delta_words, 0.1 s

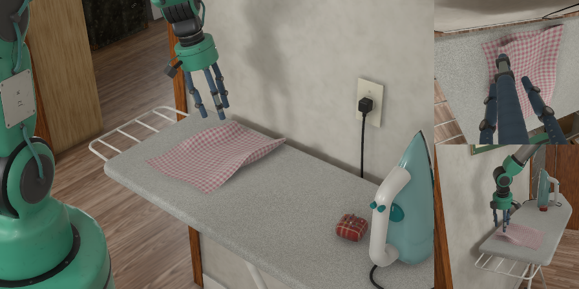R -51 885 1522, 25 97 -7, 96 -25 -15, 58. Camera 1845, -3 55 84, 100 6 0

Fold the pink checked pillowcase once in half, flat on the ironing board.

R right 36 down 7 away 15 tipaway 10 cw 10 tipleft 3 close 1
